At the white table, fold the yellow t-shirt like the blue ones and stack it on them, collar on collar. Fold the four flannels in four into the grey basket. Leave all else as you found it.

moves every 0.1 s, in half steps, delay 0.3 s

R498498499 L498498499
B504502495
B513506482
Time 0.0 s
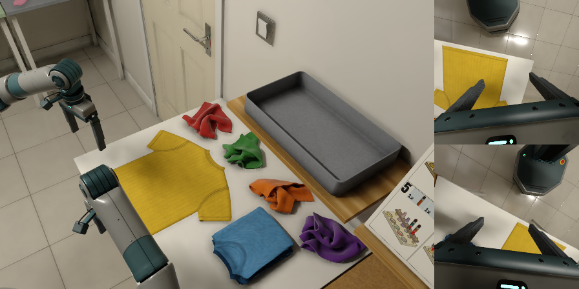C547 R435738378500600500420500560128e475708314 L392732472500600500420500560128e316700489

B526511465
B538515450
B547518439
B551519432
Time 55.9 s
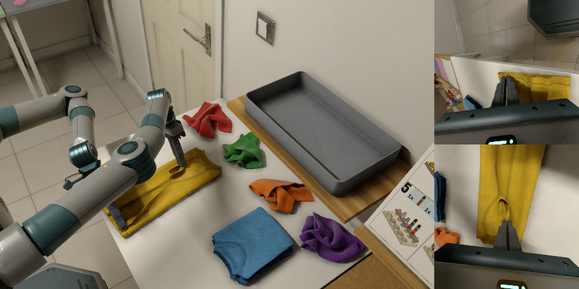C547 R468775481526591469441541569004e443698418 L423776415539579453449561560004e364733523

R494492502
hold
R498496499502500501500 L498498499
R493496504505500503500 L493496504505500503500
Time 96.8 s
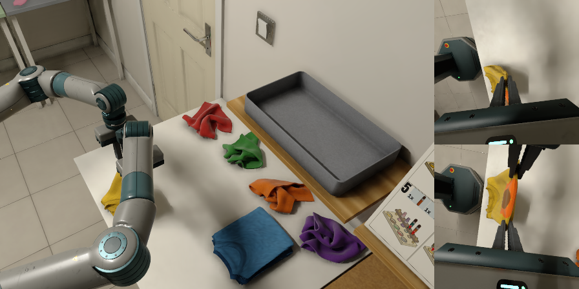C547 R440745426491600502581506558007e450682340 L421745454500599488582507557008e348695502

R497496497
hold
hold
hold
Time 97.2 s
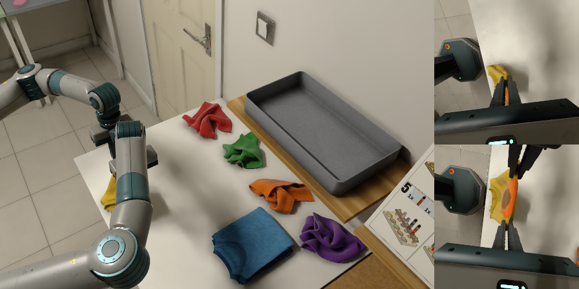C547 R438744425492600502582505557007e450681338 L420744452501599488582506556008e347694502

R498496499 L498496499
R498488499e501492502 L498488499e502488499
R498472499e501476502 L498472499e502472499
R498452499e501456502 L498452499e502452499
R498436499e499444502 L498436499e503442497
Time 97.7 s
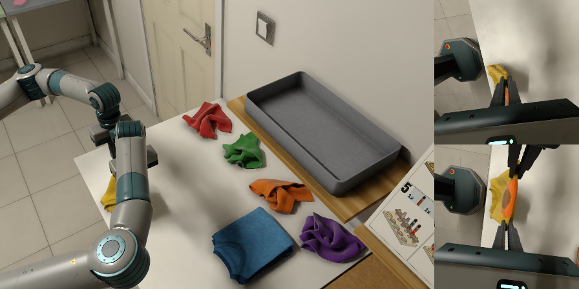C547 R439743425492600502582505557007e450681338 L420743453501599488582506556008e347694502

R498428499e499440504 L498428499e503440497
R498432499e499442504 L498432501e503442497
R498438499e499444504 L498438499e503444497
R499444498e499448504 L498444499e503446497
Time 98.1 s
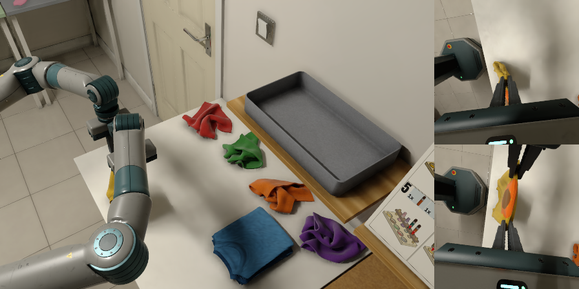C547 R438733425492600502582505557007e450672338 L420733452501599488582506556008e347685502

R499448498e499452504 L498448499502500499500e503452497
R498450499e501456504 L498450499e503456497
R498456499e501458504 L498456499e502458499
R498468499e501466504 L498466499e502466499
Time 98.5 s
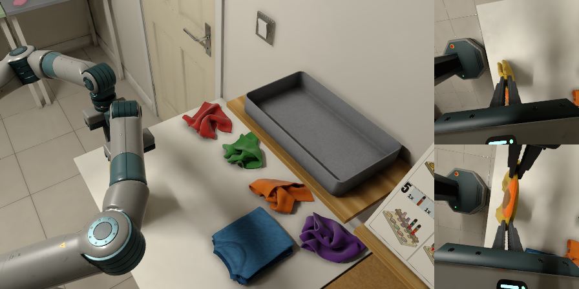C547 R439725425492600502582505557007e450663338 L420725452501599488582506556008e347675502

Re501482504 Le502480499
hold
L500498500
hold
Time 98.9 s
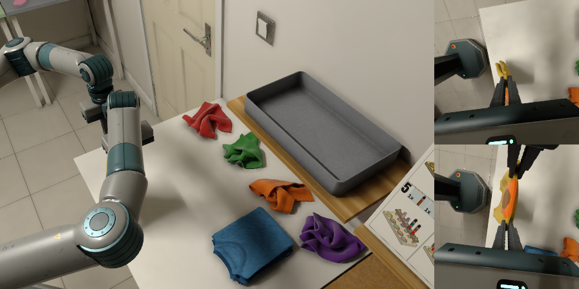C547 R438719425492600502582505557007e450656338 L420719452501599489582506556008e347669502

hold
hold
R498496499
hold
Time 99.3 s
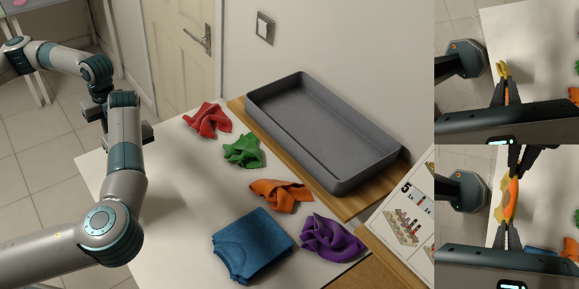C547 R439719425492600502582505557007e450656338 L420719453501599489582506556008e347669502

hold
hold
hold
hold
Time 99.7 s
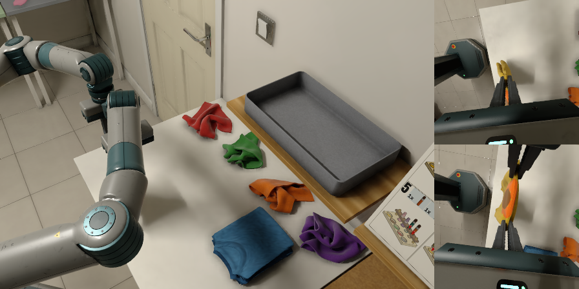C547 R438719425492600502582505557007e450656338 L420719453501599489582506556008e347669502

hold
hold
hold
hold
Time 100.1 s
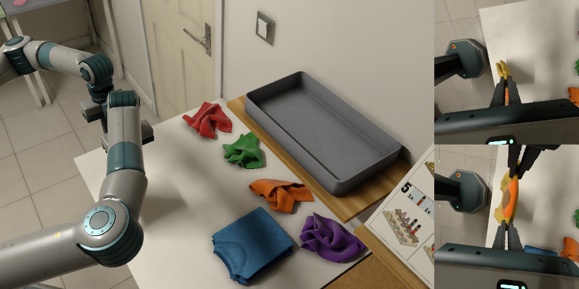C547 R438719425492600502582505557007e450656338 L420719453501599489582506556008e347669502

hold
hold
hold
hold
hold
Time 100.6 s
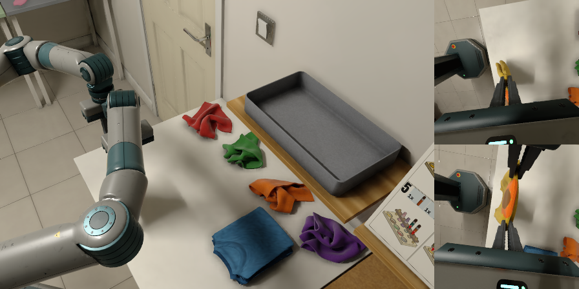C547 R438719425492600502582505557007e450656338 L420719453501599489582506556008e347669502

hold
B501498500
B503492500
R499498498 B507483500
B511473500
B515463500
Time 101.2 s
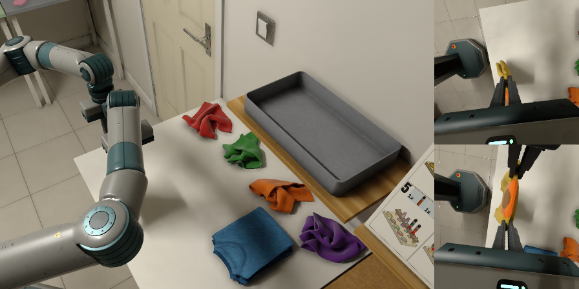C547 R439719425492600502582505557007e451656338 L421719452501599488582506556008e348669501

B518455500
B521448501
B523442501
B525438501
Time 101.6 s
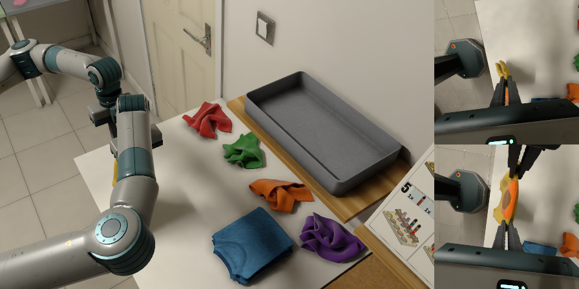C547 R449719417492600502582505557007e464656329 L431719445501599488582506556008e361669492

B527435500
B527433500
B527433500
B526435500
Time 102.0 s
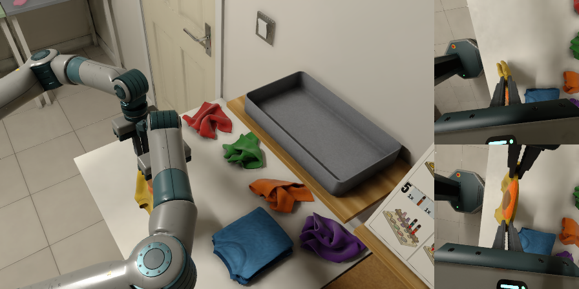C547 R470719403492600502582505557007e486656314 L452719430501599488582506557008e382669477

B525438500
B523443500
B521449500
B518457500
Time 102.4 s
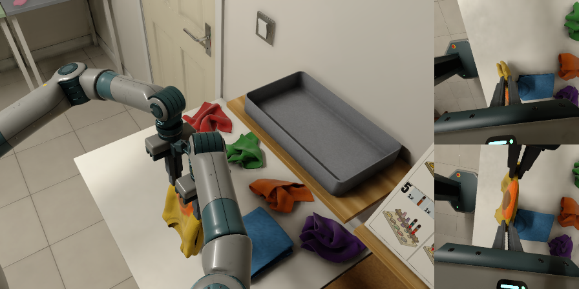C547 R498719384492600502582505557007e509656297 L479719411501599489582506557008e406669461

B514465501
B510474500
B506484500
hold
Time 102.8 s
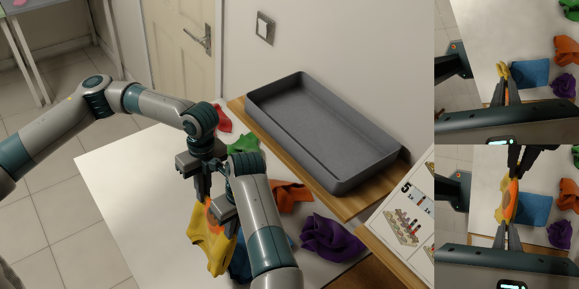C547 R513719373492600503582505557007e526656286 L494719401501599489582506557008e422669449

hold
hold
hold
hold
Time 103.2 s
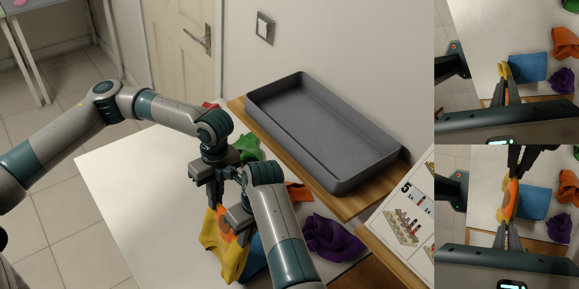C547 R517719369492600503582505557007e529656284 L499719397501599489582506557008e426669447

hold
hold
hold
hold
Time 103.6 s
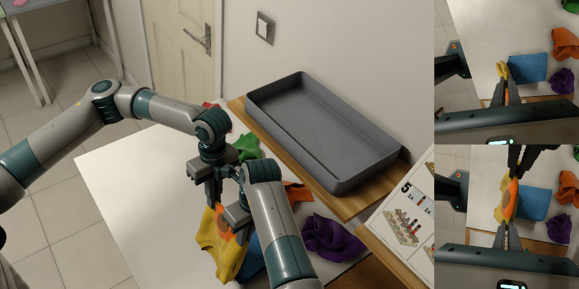C547 R517719370492600502582505557007e529656284 L499719398501599489582506557008e426669447

hold
hold
hold
hold
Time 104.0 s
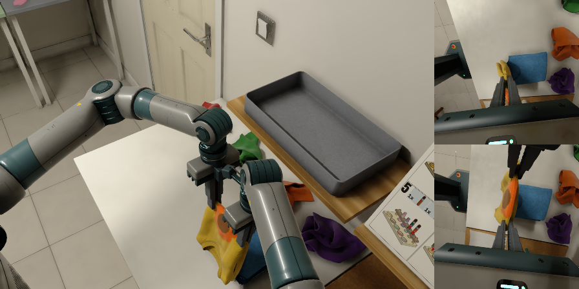C547 R517719370492600502582505557007e529656284 L498719398501599489582506557008e426669447

hold
hold
hold
hold
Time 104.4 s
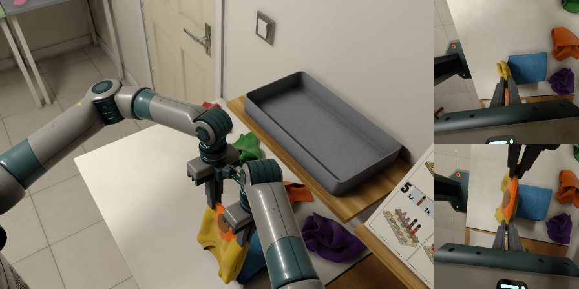C547 R517719370492600502582505557007e529656284 L499719398501599489582506557008e426669447

hold
hold
hold
hold
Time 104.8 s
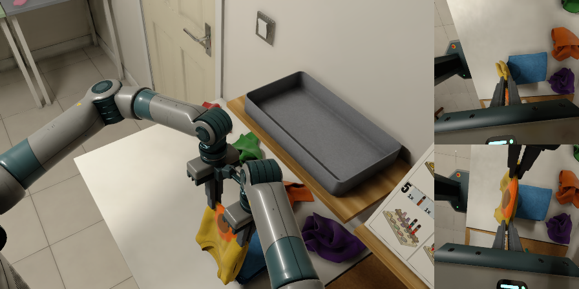C547 R517719370492600502582505557007e529656284 L499719398501599489582506557008e426669447

hold
hold
hold
hold
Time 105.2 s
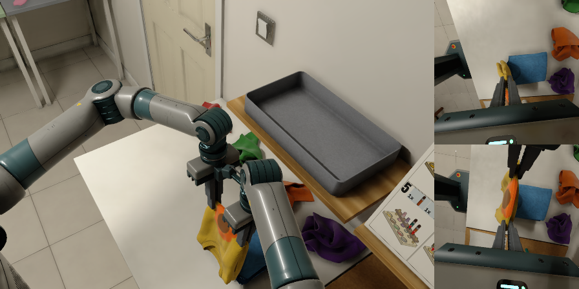C547 R517719370492600502582505557007e529656284 L499719398501599489582506557008e426669447

R502504501 L502504501
R505508505 L505508505
R510512508 L508514508
R511514510 L511516510
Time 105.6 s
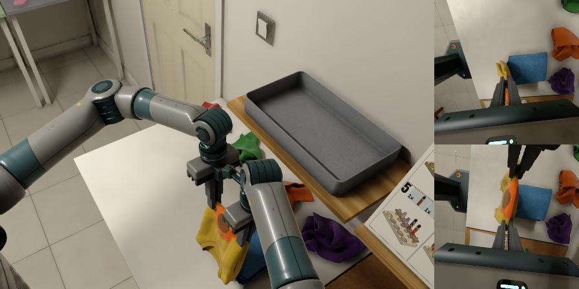C547 R517719370492600502582505557007e529656284 L499719398501599489582506557008e426669447

R513516511 L511518510
R511520510 L511518510501500498500
R511522510 L510522508
R511524510502500499500 L510524508
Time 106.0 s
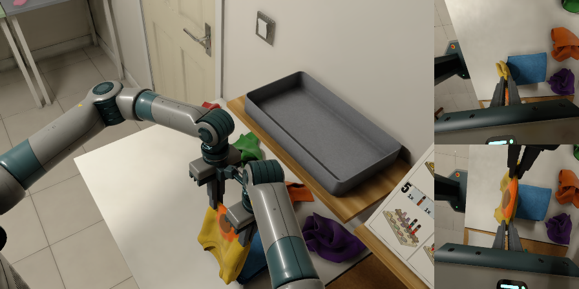C547 R519721371492600502582505557007e529658285 L500721399501599488582506557008e426671446

R511526510 L510528508501500498500
R510530508503500497500 L510530508
R512532507 L513530509501500496500
R513530509 L513528511
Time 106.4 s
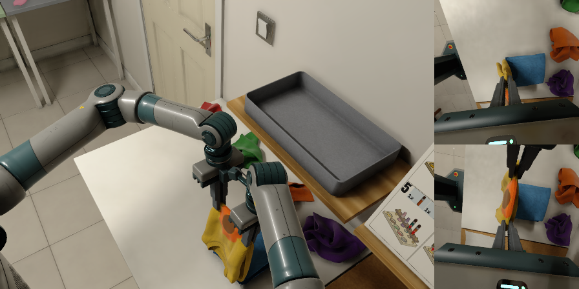C547 R521726373492600503582505557007e529660286 L503726401502599489582505557008e427673446

R518526512503502495500 L518526514503500495500
R523522517 L523522517
R528518519503500495500 L528518519505500495500
R533516522503500495500 L533516522
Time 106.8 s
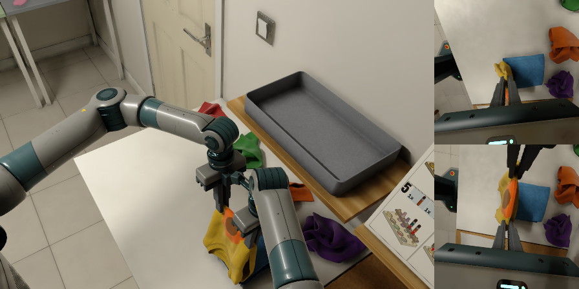C547 R523731375493600503582504557007e529663287 L505731402503599489582504557008e427676446

R535516524505500495500 L533516524505500495500
R535518524505500495500 L533518524505500495500
R533520524504500493500 L533520524504500493500
R533522522506500492500 L530524521504500493500
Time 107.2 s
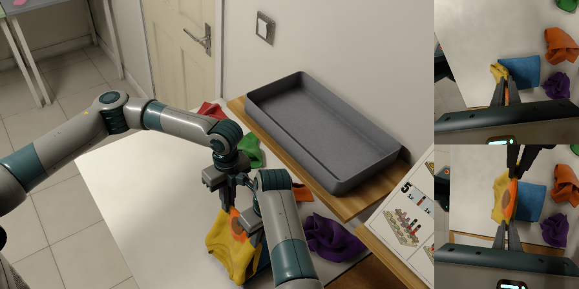C547 R528734378495600505582501557007e529666290 L510734406505599491582501557008e429678445

R530526521506500492500 L530526521506500490500
R530528519506500492500 L529528521506500490500e509508494
R528532519506500490500 L529530521508500490500e507512494
R528532519506500490500 L529530521506500492500
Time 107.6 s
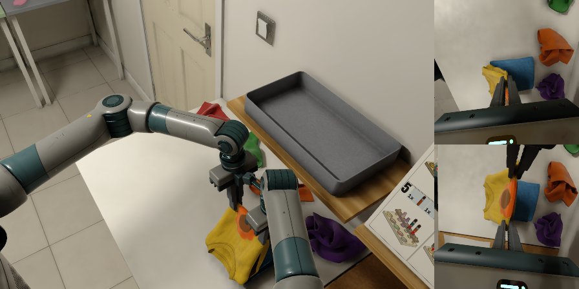C547 R535738383499600508582496557007e529668292 L516739410509599493582496557008e430680443

R526532520506500490500 L526532518506500492500
R526532518506500492500 L526532518506500492500
R523534517506500492500 L523534515506500492500
R523534515506500492500 L521532515506500492500
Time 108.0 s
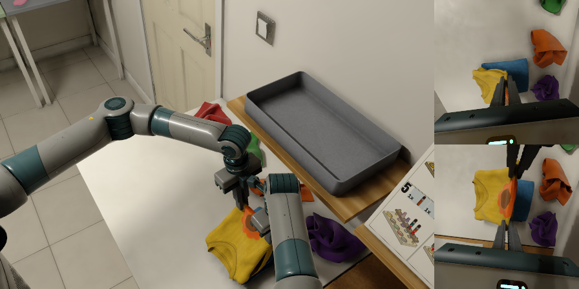C547 R539743386503599510582491557007e528671294 L521743413513599496582491557008e431682443

R520532513 L520532513504500493500
R520532511505500495500 L518532514504500493500
R518532512505500495500 L518534512
R516532512505500495500 L516532512505500495500
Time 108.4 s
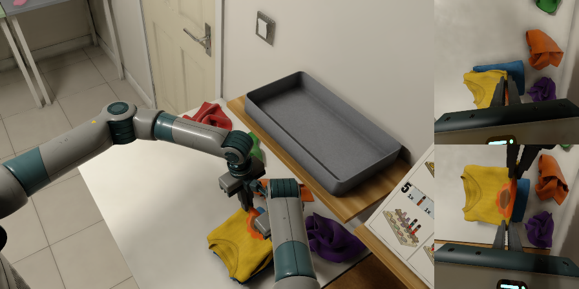C547 R544750389508599514581486557007e528675295 L525750417517599500581486557008e432685442

R515530510505500495500 L515530510505500495500
R515530510503500495500 L513528511505500495500
R512530507503500495500 L513528509503500495500
R510528508 L510528508
